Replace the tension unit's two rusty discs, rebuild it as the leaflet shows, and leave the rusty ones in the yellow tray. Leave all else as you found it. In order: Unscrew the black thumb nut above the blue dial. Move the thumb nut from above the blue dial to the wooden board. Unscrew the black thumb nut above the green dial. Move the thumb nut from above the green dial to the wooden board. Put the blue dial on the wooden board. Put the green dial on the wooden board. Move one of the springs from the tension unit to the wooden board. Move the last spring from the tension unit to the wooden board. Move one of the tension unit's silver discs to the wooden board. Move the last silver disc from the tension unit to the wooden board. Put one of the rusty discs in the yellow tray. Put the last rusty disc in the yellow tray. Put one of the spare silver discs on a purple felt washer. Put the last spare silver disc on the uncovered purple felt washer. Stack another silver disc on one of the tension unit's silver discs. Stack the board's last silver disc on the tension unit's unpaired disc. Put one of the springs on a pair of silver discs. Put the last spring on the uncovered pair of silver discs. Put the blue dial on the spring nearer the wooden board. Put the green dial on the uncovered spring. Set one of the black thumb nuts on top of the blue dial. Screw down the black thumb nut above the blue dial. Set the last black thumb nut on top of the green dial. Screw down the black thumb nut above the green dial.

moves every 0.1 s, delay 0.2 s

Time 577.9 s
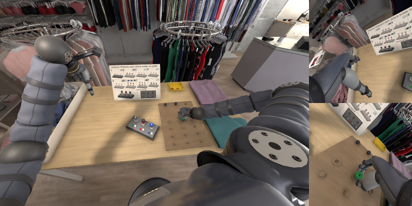C548 R552663353500600500476500597022t515529624i524566625m507567625r490542556l478542551e615562306 L425580343500600500547500412096t515512623i521394624m504394625r487393622l472396602e407585269

R477486504
R469489505
R463490505
R460491504
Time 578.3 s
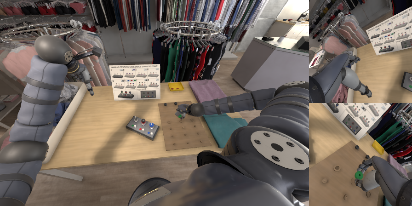C548 R546656354500600500476500597022t515529624i524566625m507567625r490542556l478542551e614562307 L425580344500600500547500412096t515512623i521394624m504394625r487393622l472396602e407585269

R459491504e472502528
R459491504
R459490504
R459490504
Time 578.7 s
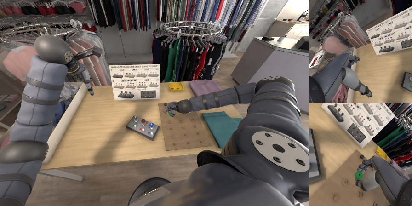C548 R529652356500600500476500597022t515529624i524566625m507567625r490542556l478542551e604563318 L425580343500600500547500412096t515512623i521394624m504394625r487393622l472396602e407584269

R458489504
R457488503
R458489500e463498518
R458492497500500501500e462499516
